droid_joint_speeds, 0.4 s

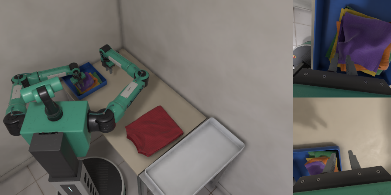R joints 85 35 -84 81 -94 93 93, 684 -207 162, 0 0 -100, -73 -68 0, 36. L joints 79 19 -92 84 -101 81 -74, 625 28 51, 3 -3 -100, 64 -77 4, 21. Torso joints 640. Base. Camera -671 -460 1543, 61 -2 -79, -3 -100 0

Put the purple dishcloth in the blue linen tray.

[0.00, 0.00, 0.00, 0.00, 0.00, 0.00, 0.00, 0.67, -0.01, 0.01, 0.00, 0.01, -0.01, -0.02, 0.00, 0.80, 0.000, 0.000, 0.000, 0.000]
